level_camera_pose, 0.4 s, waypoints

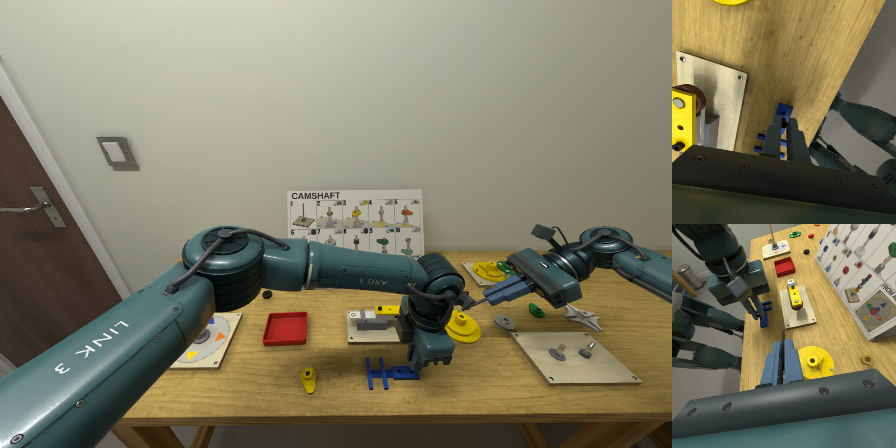R 325 348 343, -82 58 -2, -2 1 100, 4. L 156 443 270, 0 100 0, 9 0 -100, 9. Base. Camera 1312, 0 46 89, 100 0 0
R581587336418558498498501600004 L539611318500600500509500400009 B500500500

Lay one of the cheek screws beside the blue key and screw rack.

R581587336418558498498501600000 L539614318500600500502500400007
